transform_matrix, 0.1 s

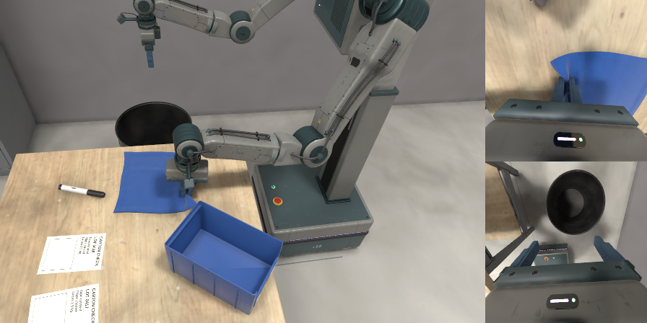R 724 -240 901, 0 0 -100, 0 -100 0, 110. L 631 383 821, 4 -1 -100, 99 -11 4, 8. Camera 647 1048 1660, -17 -67 -73, -98 17 8
right matrix: 1.000 0.000 -0.002 0.724 0.000 -1.000 -0.002 -0.240 -0.002 0.002 -1.000 0.901; gripper: 0.110
left matrix: 0.110 0.993 0.044 0.631 0.994 -0.110 -0.010 0.383 -0.005 0.045 -0.999 0.821; gripper: 0.008

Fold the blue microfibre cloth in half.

right matrix: 1.000 0.000 -0.001 0.724 0.000 -1.000 -0.001 -0.240 -0.001 0.001 -1.000 0.901
left matrix: 0.110 0.990 0.083 0.645 0.994 -0.110 -0.002 0.383 0.007 0.082 -0.997 0.858
